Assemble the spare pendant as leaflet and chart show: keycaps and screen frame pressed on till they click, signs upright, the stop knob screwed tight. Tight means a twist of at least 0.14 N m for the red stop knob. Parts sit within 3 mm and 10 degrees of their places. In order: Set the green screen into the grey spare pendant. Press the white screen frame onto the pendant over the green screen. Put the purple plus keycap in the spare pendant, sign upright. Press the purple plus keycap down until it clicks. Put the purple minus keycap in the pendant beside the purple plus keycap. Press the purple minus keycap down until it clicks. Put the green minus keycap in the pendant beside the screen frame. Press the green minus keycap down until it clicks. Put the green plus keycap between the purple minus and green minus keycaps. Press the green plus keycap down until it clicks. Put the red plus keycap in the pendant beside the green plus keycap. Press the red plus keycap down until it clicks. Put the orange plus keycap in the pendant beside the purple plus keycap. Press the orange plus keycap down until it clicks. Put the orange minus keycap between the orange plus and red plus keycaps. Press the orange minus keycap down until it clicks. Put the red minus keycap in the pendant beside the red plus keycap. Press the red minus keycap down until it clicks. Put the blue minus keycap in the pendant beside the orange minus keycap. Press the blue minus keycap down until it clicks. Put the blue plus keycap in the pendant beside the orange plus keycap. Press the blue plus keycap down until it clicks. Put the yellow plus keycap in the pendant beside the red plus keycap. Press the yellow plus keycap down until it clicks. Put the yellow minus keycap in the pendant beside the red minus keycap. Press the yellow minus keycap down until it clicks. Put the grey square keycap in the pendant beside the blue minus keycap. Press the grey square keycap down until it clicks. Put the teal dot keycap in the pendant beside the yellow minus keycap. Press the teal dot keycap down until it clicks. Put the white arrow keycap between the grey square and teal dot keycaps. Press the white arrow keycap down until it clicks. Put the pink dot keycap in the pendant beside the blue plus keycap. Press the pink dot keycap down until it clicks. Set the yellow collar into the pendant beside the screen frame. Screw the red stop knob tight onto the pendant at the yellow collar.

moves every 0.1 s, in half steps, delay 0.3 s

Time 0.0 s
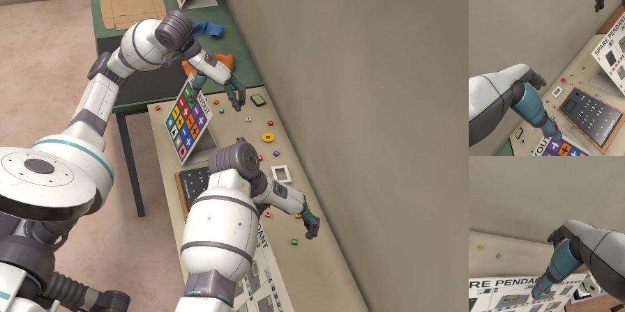C547 R534747425500600500599500484119t521486652i530630654m506630655e479711319 L489741532501600500401501517119t521514652i530370654m506370654e396762589

hold
R500498500 L500498500
R500490500e507510502 L500492500e507498499
R500480500e511516504 L498482501e510494500
R500472500e509510505 L500472500e510484500
R499468498e506500508 L499466498e510476500
R497458500e503488508 L499456498e510466500
R497450500e502482509 L498450501e507460499
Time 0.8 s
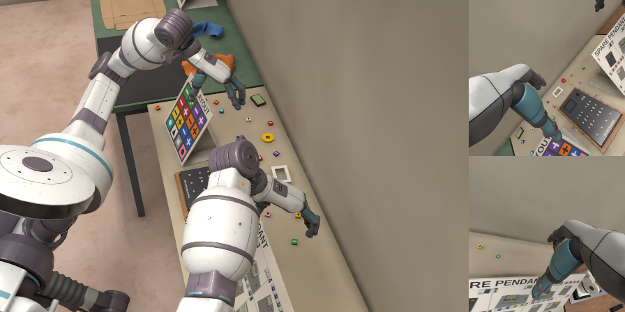C547 R534744425501600500599499484119t521486652i530630654m506630655e480713319 L489739532501600500401501517119t521514652i530370654m506370654e398761589

R500444500e502478509 L500444500e510456500
R500438500e501476512 L500440500e516452500
R500448500e500476510 L502448499e510458500
R500454500e499472508 L500454500500500500500e506460501
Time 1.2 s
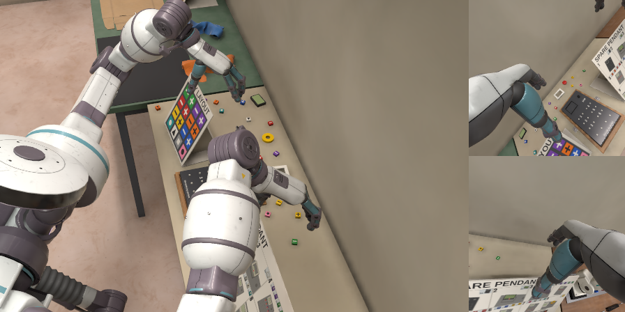C547 R533734425501600500599499484119t521486652i530630654m506630655e481709321 L489729532501600500401501517119t521514652i530370654m506370654e400752589

R500462500e498474504 L500460500e502466499
R500456500e499472506 L500456500e503462500
R500452500e498468507 L500452500e503458500
R500450500e498466507 L500450500e503456500
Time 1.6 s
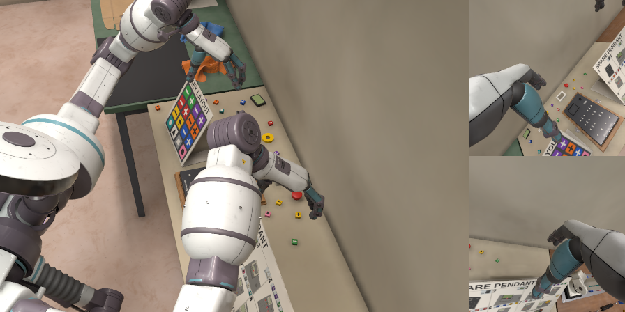C547 R533724425501600500599499484119t521486652i530630654m506630655e481705322 L489719532501600500401501517119t521514652i530370654m506370654e402746589

R500452500e497464505 L500452500e500456500
R500452500499500498500e497464505 L500450500500500497500e500454500
R500452500e495464504 L499454498e500456500
R500460500e495468504 L499460498e500462500
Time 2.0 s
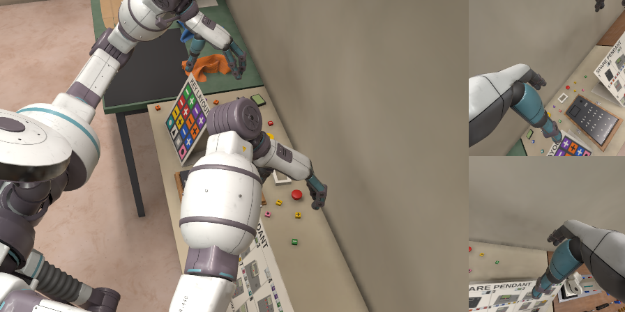C547 R533714425501600500599499484119t521486652i530630654m506630655e481699324 L489710532501600500401501517119t521514652i530370654m506370654e403737589

R500460500e495470504 L500462500e500462500
R500460500e495468504 L500460500e500460500
R498460501e494468502 L498462501e497462500
R497458500502500499500e492466503 L498458501e500460500
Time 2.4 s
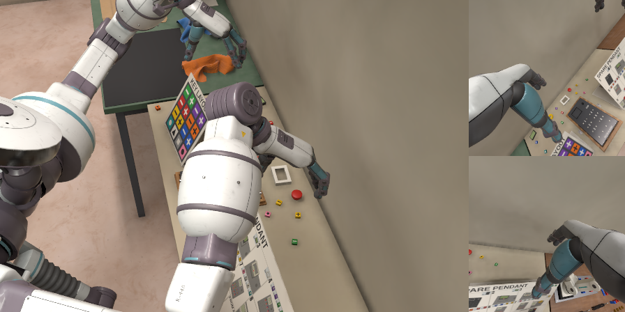C547 R533704425501600499599498484119t521486652i530630654m506630655e479690325 L489700532502600500401502517119t521514652i530370654m506370654e403726589

R498454501e491464505 L498454501e500458500
R498452501e489460506 L499450498e498452501
R498452501e488458507 L499452498e493450501
R499450498e485458507 L498452501e491448502
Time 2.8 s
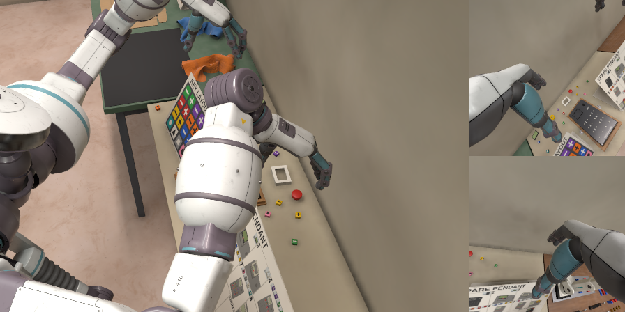C547 R533695425502600500599498484119t521486652i530630654m506630655e478683326 L489691532502600500401502517119t521514652i530370654m506370654e403718589

R499450498e483456508 L498452501e490450500
R498450501e481456508 L498450501499500498500e488446501
R498454501e479458509 L499452498e487446503
R500458500e477462510 L500458500e487448503
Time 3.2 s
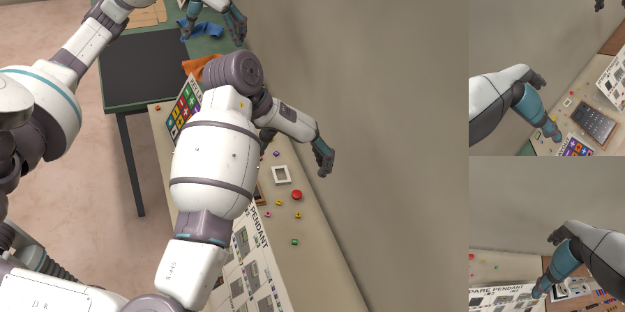C547 R533685425502600500599498484119t521486652i530630654m506630655e475674327 L488681532502600500401502517119t521514652i530370654m506370654e402707589

R502460499e475466510 L500460500e487448503
R502466499e471470512 L502464499e484448502
R502474499e469474512 L502470499e478446505
R502486499500500500500e471484512 L503480500501500502500e481454505
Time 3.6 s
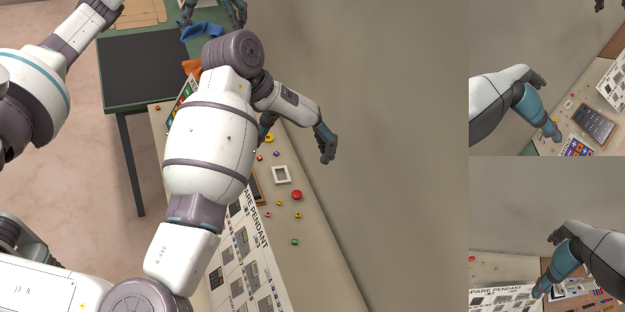C547 R533675425502600500599498484119t521486652i530630654m506630655e470666329 L488671532502600499401502517119t521514652i530370654m506370654e399695590

R504498499500500503500e484504512 L504492499
R506510501e497520512 L507500499
R507510499e503518508 L507504499500500500500
Le506506498
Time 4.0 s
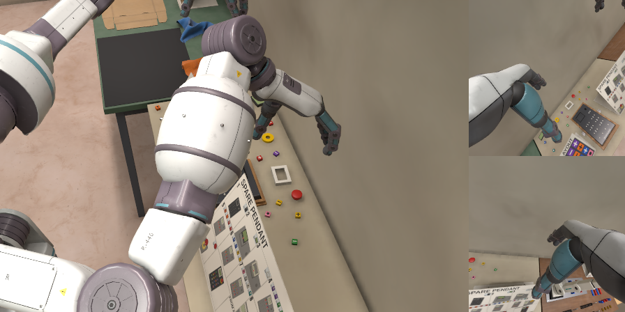C547 R533670425502600500599498484119t521486652i530630654m506630655e466662331 L489666532501600500401501517119t521514652i530370654m506370654e396687591

hold
hold
R489486496500498500500t500501500i500499500m500499500e497488490 L493484501t500499500i500501500m500501500
R484488490502492499500t500504501i500496501m500495500e489480470 L496484501t500496501i500504501m500505500
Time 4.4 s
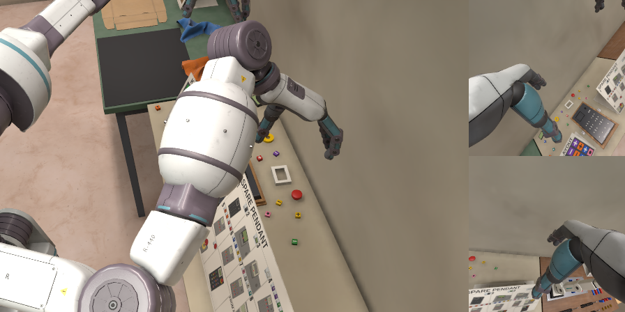C547 R534673425500600500599500484119t521486652i530630654m506630655e465665333 L490667532500600500401500517119t521514652i530370654m506370654e396686590

R466510470503478500500t500507501i500493501m500492500e474494431 L500524500t500493501i500507501m500508500
R448540450503466500500t500509501i500491501m500490500e462530403 L502578499t500491501i500509501m500510500
R435568437504460502500t500511500i500490500m500490500e453566389 L500618497t500489500i500510500m500510500
R434578435504460502500t500511500i500490500m500489500e446578390 L498626497t500489500i500510500m500511500
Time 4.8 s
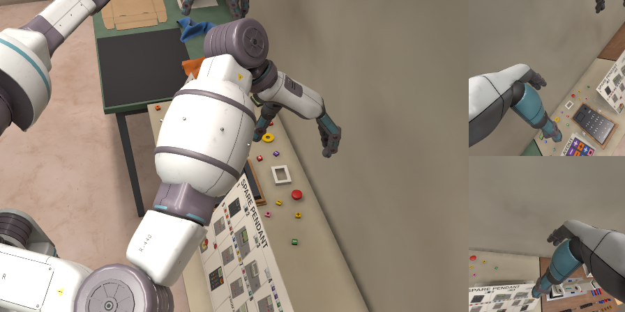C547 R532671424501600500599499488118t521489652i530627654m506627654e463663327 L489665532501600500401501517118t522511652i530373654m506373654e396687590

R436576441504462502500t500511500i500490500m500489500 L499622498t500489500i500510500m500511500
R439574446504466502500t500511500i500490500m500489500e443582418 L497614500t500489500i500510500m500511500
R439578449502468503500t500506500i500491500m500495500e438586424 L498616501t500494500i500509500m500505500
R438588444502470503500t500504500i500497500m500495500e428580422 L498626501t500496500i500504500m500505500
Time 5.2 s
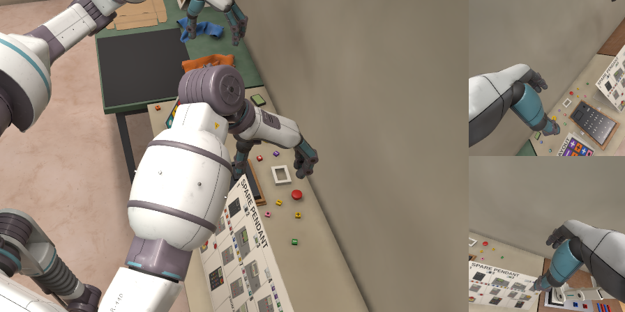C547 R519685411500600502599500516091t522502653i530614655m506614654e452677305 L490689531501600500401501517091t522498653i530386655m506386654e391711586

R436592441504470502500t499500500m500499500e416568419 L499628498t499500500i500499500m500501500
R435594440504472502500t500511500i500494500m500495500 L498628497t500489500i500505500m500504500
R432594439504476502500t500501500i500499500m500498500 L499612498t500499500i500501500m500501500
R433594441502478503500t500505500i500497500m500497500 L500592500t500495500i500503500m500503500
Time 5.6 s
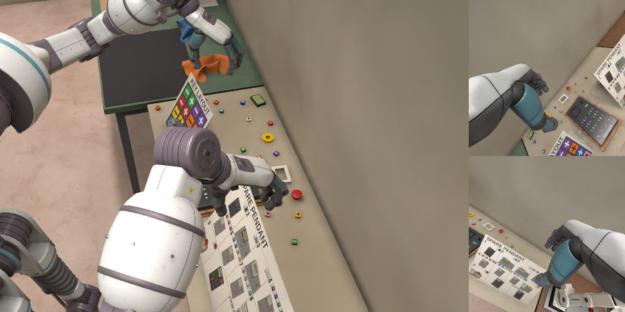C547 R506702401499600503593500537075t522510653i530605655m506606654e438693289 L490714532501600500401501517074t522490653i530396655m506395654e382730579

R434596442502480503500t500497500i500502500m500501500 L500560500t500503500i500499500m500501500
R435596444504484502500 L500534500m499500500
R433596444504486502500m500501500e386522439 L500514500m500499500
R431594442503488500500e384510444
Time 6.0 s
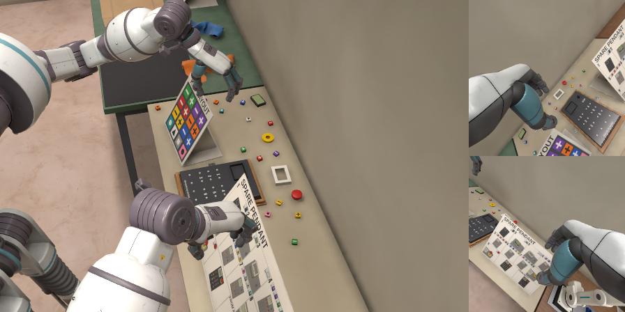C547 R492721389498600505585499553067t521515653i530602655m506603655e417704274 L489736532500600500401501517067t521485653i530398655m506397655e373741573

R431594442503490500500
R433596444503492500500
R433594444503494500500
R433592444502496499500
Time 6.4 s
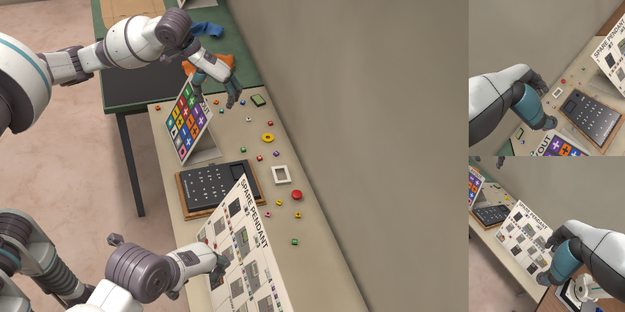C547 R478741377497600507579498561070t521513653i530603655m506604655e393707262 L489739532501600500401501517069t521487653i530397655m506397654e372742573

R428592445502496499500
R427592443502496499500
R424588443502496499500
R423586444500498497500
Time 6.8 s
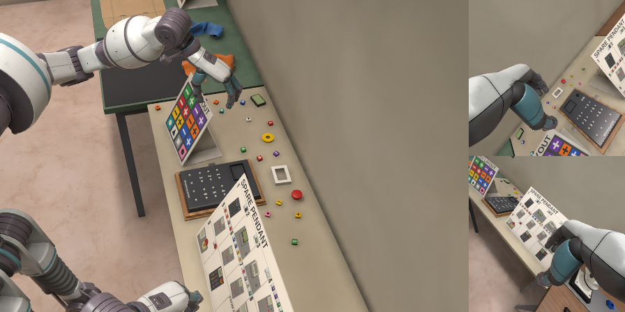C547 R464760366498600509577496564070t521513653i530603655m506604655e370705255 L489739532501600500401501517069t521487653i530397655m506397654e372742573

R420584444499498496500
R419580442498496497500
R416576442496494495500
R415572444496492495500
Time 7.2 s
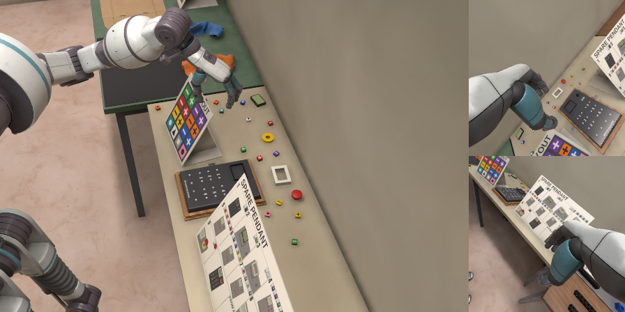C547 R448778354500600510575494565070t521513653i530603655m506604655e351695252 L489739532501600500401501517069t521487653i530397655m506397654e372742573

R423562451496492495500
R437548458495494497500
R456532471496496498500
R476518486
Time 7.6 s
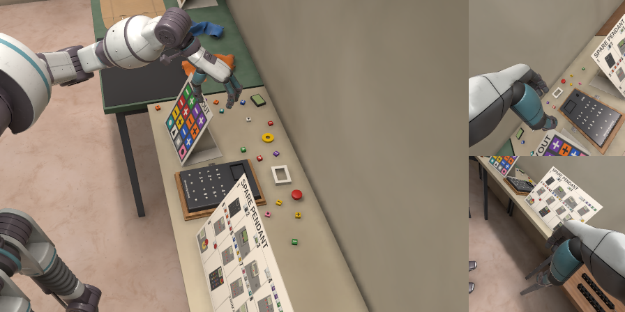C547 R431793343503600508572493569070t521513653i530603655m506604655e340684251 L489739532501600500401501517069t521487653i530397655m506397654e372742573

R492508496
hold
R500500500
hold
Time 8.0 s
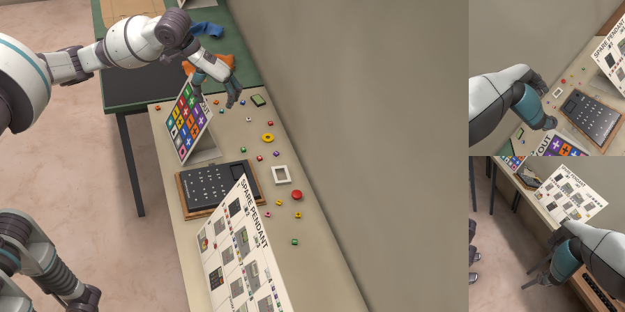C547 R423799337505600506570493571070t521513653i530603655m506604655e337681251 L489739532501600500401501517069t521487653i530397655m506397654e372742573

hold
B500501501
B501505505
B503510511
B505516516
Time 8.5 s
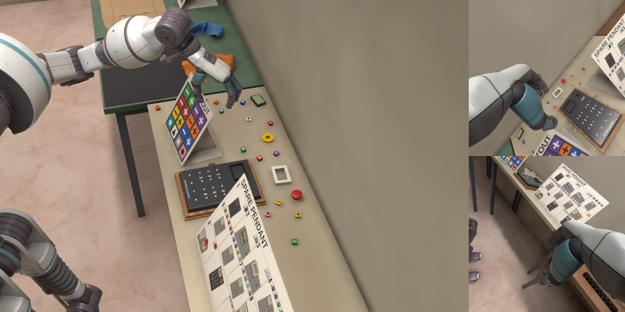C547 R423799337504600506570493571070t521513653i530603655m506604655e337681251 L489738532501600500401501517069t521487653i530397655m506397654e372742573

B506521521
B507526525
B507529530
R501500502499500498500 B508532533
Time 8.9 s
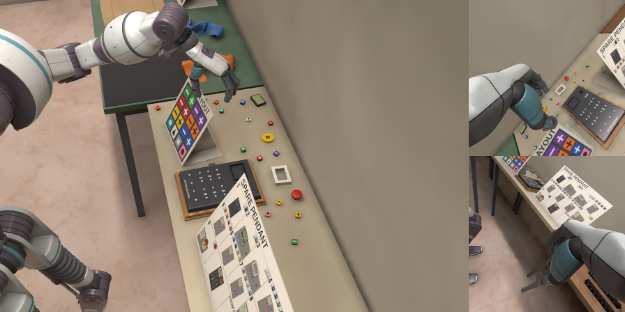C547 R429799345504600506567493574070t521513653i530603655m506604655e347681256 L487738542501600500401501513069t521487653i530397655m506397654e369742579

B509535536
R498500501 B509538538
B509539540
B510540540
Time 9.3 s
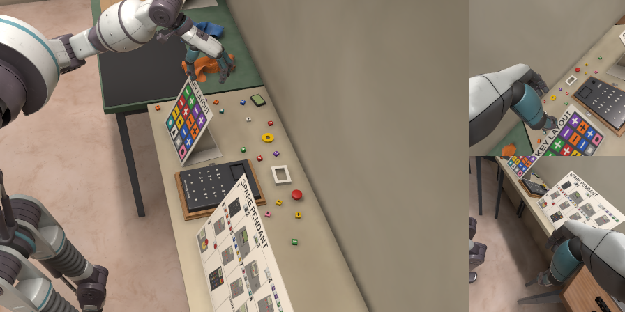C547 R441799365504600506560493580070t521513653i530603655m506604655e368681267 L481738566501600500400501504069t521487653i530397655m506397654e359742591

B510539540
B509538539
B509536538
B509534535
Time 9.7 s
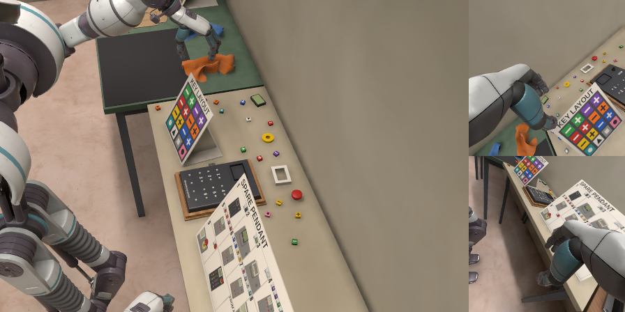C547 R453799390503600506551493586070t521513653i530603655m506604655e392681285 L470739595501600500400501492069t521487653i530397655m506397654e346742606

B508532532
B507528528
B506524524
B505518519
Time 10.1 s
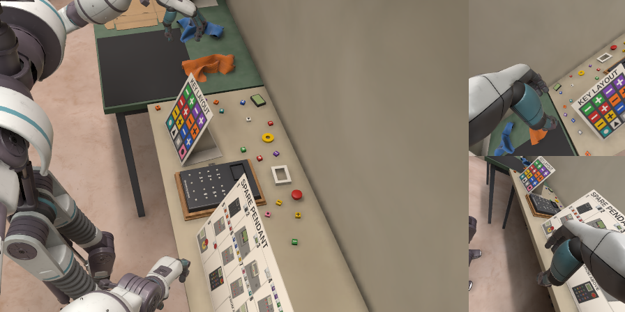C547 R462799413503600507542493591070t521513653i530603655m506604655e411681302 L458739619501600500402501482069t521487653i530397655m506397654e333742617

B503513514
B502508509
hold
L500498498
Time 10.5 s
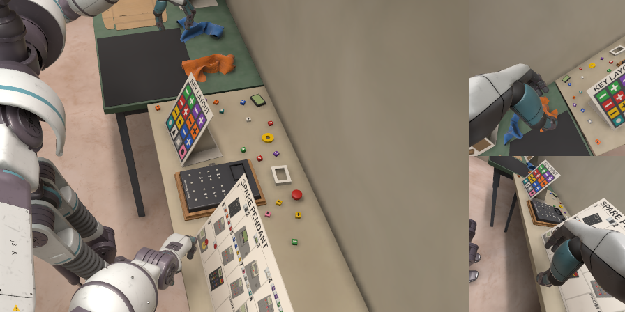C547 R465799426502600507537493593070t521513653i530603655m506604655e420681312 L450739631501600500403501477069t521487653i530397655m506397654e327742622

hold
hold
hold
hold
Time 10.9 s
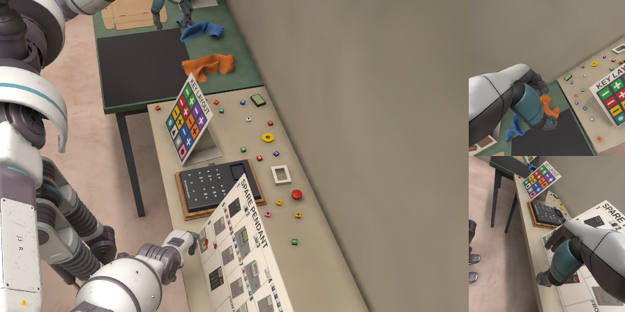C547 R466799428502600507536493593070t521513653i530603655m506604655e423681314 L448738633501600500403501476069t521487653i530397655m506397654e324742623

E497500
E482502
E454506
E419510
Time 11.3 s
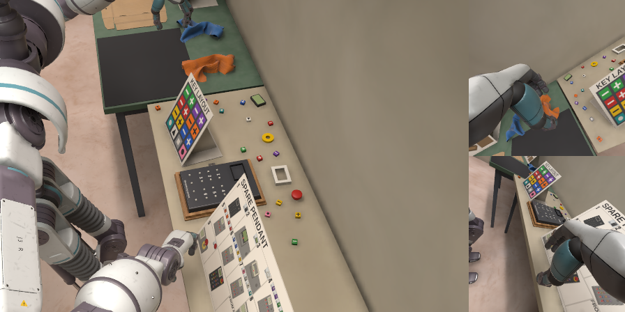C547 R466799428502600507536493593070t521513653i530603655m506604655e423681314 L448739633501600500403501476069t521487653i530397655m506397654e324742623

E387514
E364517
E354519
E357518
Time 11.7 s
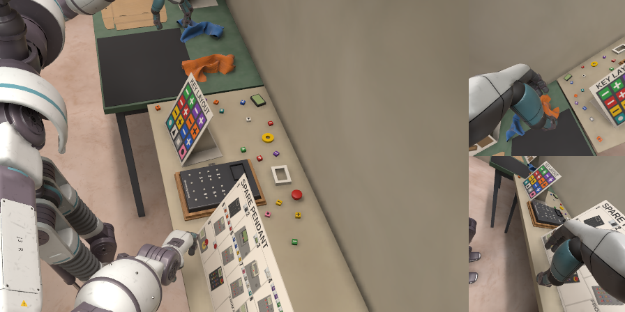C547 R466799428502600507536493593070t521513653i530603655m506604655e423681314 L448738633501600500403501476069t521487653i530397655m506397654e324742623

E373516
E401512
E438508
hold
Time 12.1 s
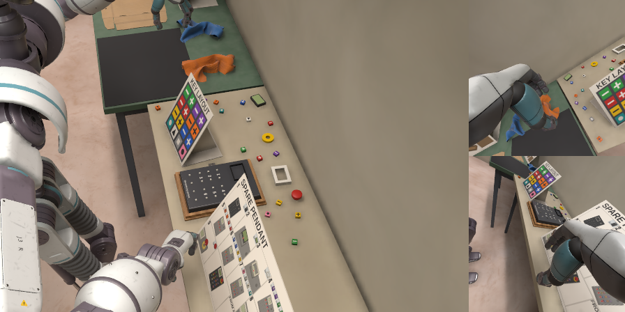C547 R466799428502600507536493593070t521513653i530603655m506604655e423681314 L448738633501600500403501476069t521487653i530397655m506397654e324742623

hold
hold
hold
hold
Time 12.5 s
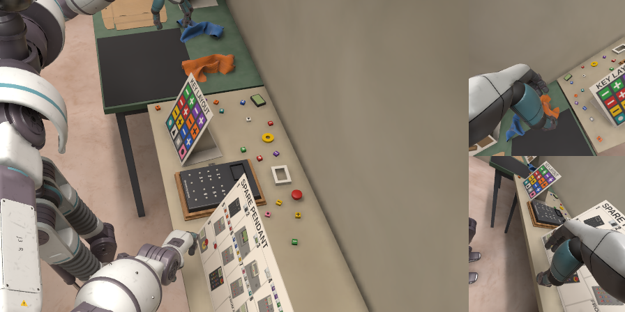C547 R466799428502600507536493593070t521513653i530603655m506604655e423681314 L448738633501600500403501476069t521487653i530397655m506397654e324742623

hold
L506506500500506500500t500502500i500499500m500499500
L515518500500512498500
L535542499502526499500t500501500
L555564495505538497500
L572578493507546498500
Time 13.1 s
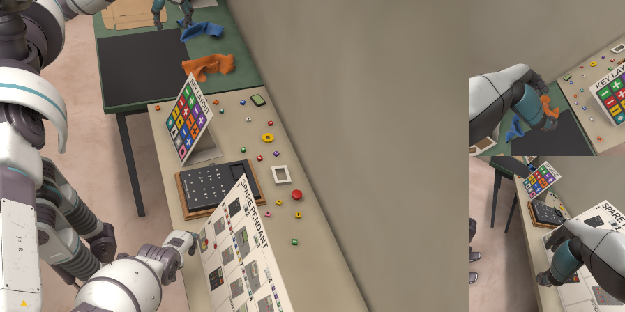C547 R466799428502600507536493593070t521513653i530603655m506604655e423681314 L450740633501600501402501480071t521488653i530397655m506396654e325742623

L579584491507548496500
L583584490507548496500
L585584488505546495500
L587582489505544495500e574514508
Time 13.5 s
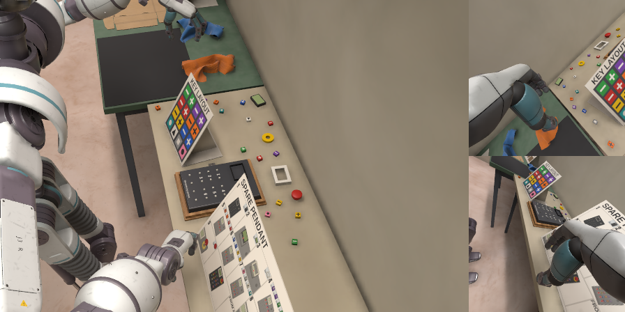C547 R466799428502600507536493593070t521513653i530603655m506604655e423681314 L463755632502600504400502510072t521488653i530396655m506396654e330740627

L588582487506542493500e583528498
L592582488506542493500e591534490
L592582488505542495500e600536486
L596574489503542495500e609534478
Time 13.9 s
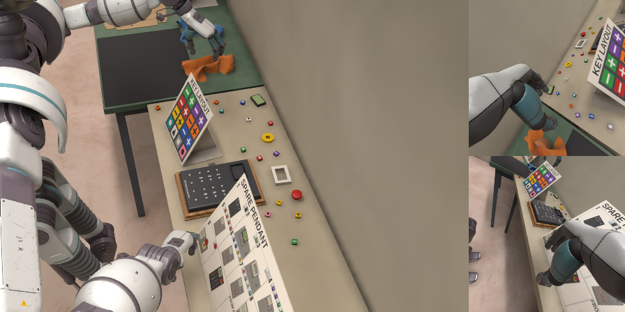C547 R466799428502600507536493593070t521513653i530603655m506604655e423681314 L480772630506600507409503540072t521488653i530396655m506396654e345742629

L595578491503540497500e614532473
L597572491503538497500e619526468
L595576491505538497500
L595574491505536497500
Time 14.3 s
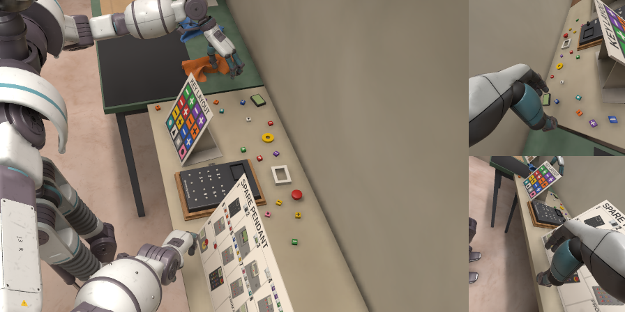C547 R466799428502600507536493593070t521513653i530603655m506604655e423681315 L497786628510599507422503563072t521488653i530396655m506396654e362747627

L590568494505534497500
L574562494502528499500
L554550497502520499500
L529534499502510500500
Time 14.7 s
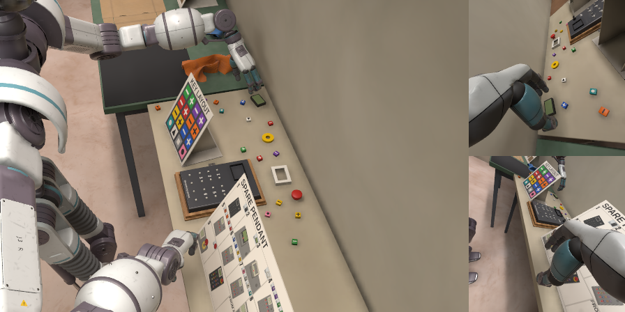C547 R466799428502600507536493593070t521513653i530603655m506604655e423681314 L519804626514599506444503583072t521488653i530396655m506396654e394751618

L511518499
L502506500502500499500
hold
hold
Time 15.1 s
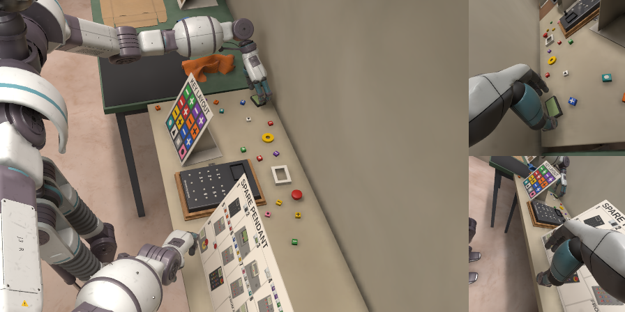C547 R466799428502600507536493593070t521513653i530603655m506604655e423681314 L527811626514599505453502588072t521488653i530396655m506396654e406750613

hold
hold
hold
hold
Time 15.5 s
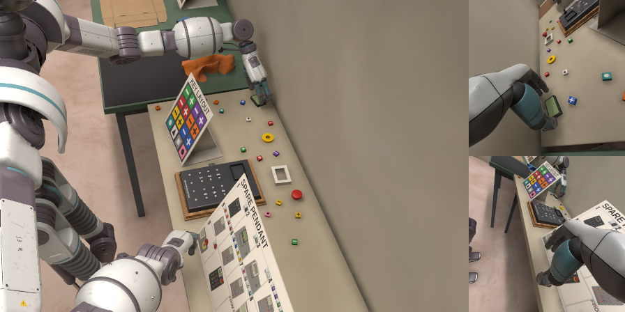C547 R466799428502600507536493593070t521513653i530603655m506604655e423681314 L527812626515599506453502588072t521488653i530396655m506396654e406750613

L500502500
L500504500
L502508500
L502508500
L502508500
L501508502500498502500
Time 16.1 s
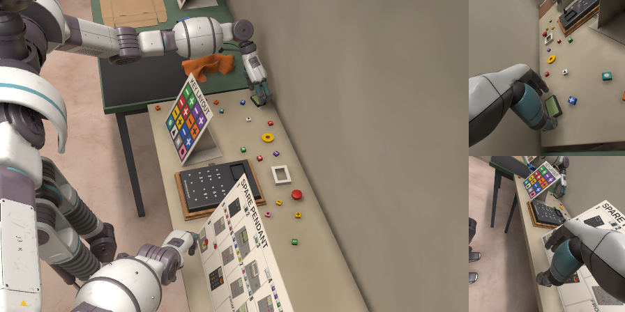C547 R466799428502600507536493593070t521513653i530603655m506604655e423681314 L527812626515599506453502588072t521488653i530396655m506396654e406750613

L502510500
L500510500
L498512500
L500512502
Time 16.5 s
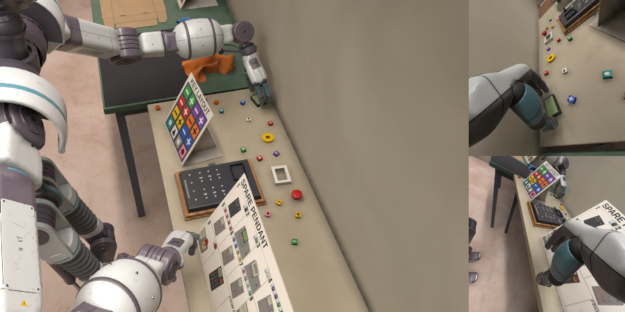C547 R466799428502600507536493593070t521513653i530603655m506604655e423681314 L527814626514599506452502588072t521488653i530396655m506396654e407750612

L500512500
L500510500
L500510500
L500512500
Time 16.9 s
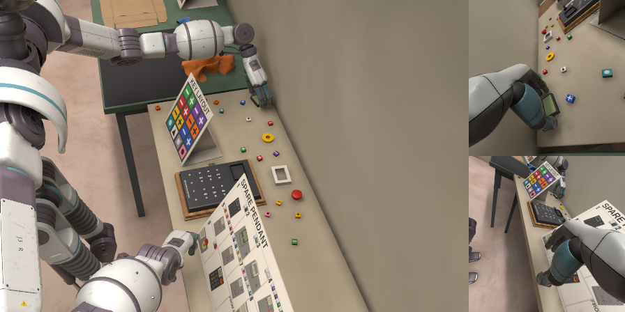C547 R466799428502600507536493593070t521513653i530603655m506604655e423681314 L528816626514599506452502588072t521488653i530396655m506396654e407751611

L500512500
L500500500
L500500500i500499500
hold
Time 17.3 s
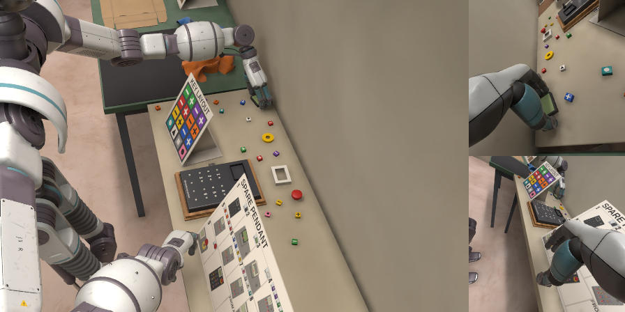C547 R466799428502600507536493593070t521513653i530603655m506604655e422681314 L528818626514599506452502588072t521488653i530396655m506396654e408751611

hold
hold
hold
Lt500497500i500502500m500503500
